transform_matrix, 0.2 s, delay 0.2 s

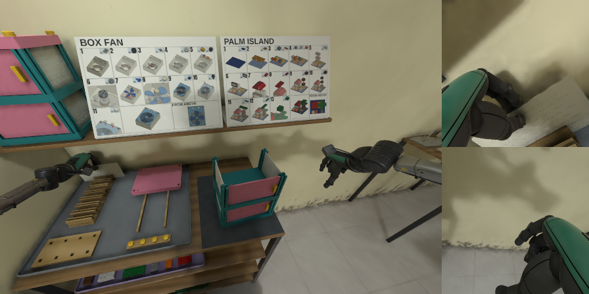R 439 -436 992, 3 6 -100, 92 -39 0, 44, tips 15 6 125, 15 87 125, 6 43 75, -10 40 66, -21 39 60. L 672 523 907, 45 4 -89, -89 -7 -45, 1, tips 15 -41 124, 24 -56 126, 6 -57 125, -10 -42 57, -22 -41 51. Base. Head -6 36. Camera 101 -9 1425, 78 -9 -61, -11 -99 0
right matrix: 0.387 0.922 0.029 0.439 0.919 -0.388 0.063 -0.436 0.069 0.002 -0.998 0.992; gripper: 0.044; thumb: 0.015 0.006 0.125; index: 0.015 0.087 0.125; middle: 0.006 0.043 0.075; ring: -0.010 0.040 0.066; little: -0.021 0.039 0.060
left matrix: 0.077 -0.889 0.452 0.672 -0.997 -0.066 0.040 0.523 -0.006 -0.454 -0.891 0.907; gripper: 0.001; thumb: 0.015 -0.041 0.124; index: 0.024 -0.056 0.126; middle: 0.006 -0.057 0.125; ring: -0.010 -0.042 0.057; little: -0.022 -0.041 0.051
base: 0.000 0.000 0.000
head: -0.106 0.628

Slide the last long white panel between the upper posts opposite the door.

right ring: -0.010 0.041 0.066
left matrix: 0.076 -0.888 0.454 0.673 -0.997 -0.065 0.040 0.523 -0.006 -0.455 -0.890 0.911; gripper: 0.000; thumb: 0.016 -0.052 0.121; index: 0.023 -0.049 0.123; middle: 0.006 -0.052 0.123; ring: -0.011 -0.042 0.057; little: -0.021 -0.042 0.051
